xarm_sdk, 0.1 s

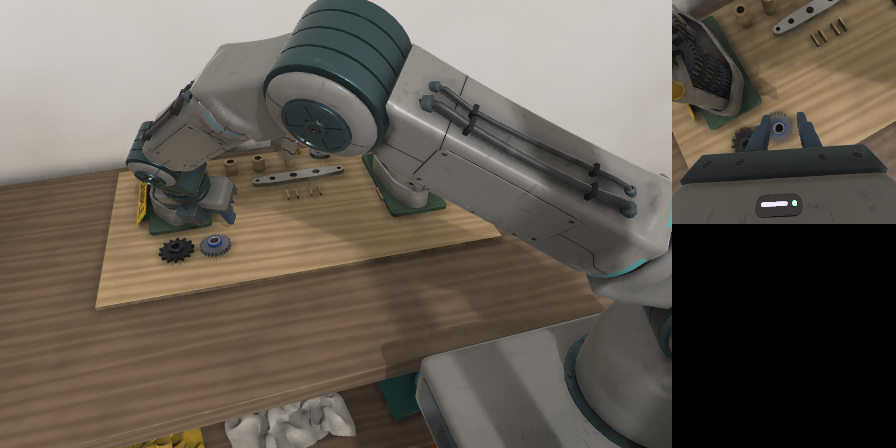R 561 429 80, 44 -23 -87, -46 -89 0, 37. Base. Camera -132 403 613, 74 -20 -64, -27 -96 -1
arm.set_servo_cartesian([560.8, 429.4, 79.7, 179.7, -30.1, -27.0])
arm.set_gripper_position(285)
base.move(0.0, 0.0, 0.0)

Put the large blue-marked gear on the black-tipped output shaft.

arm.set_servo_cartesian([558.9, 442.5, 58.5, 180.0, -30.1, -27.0])
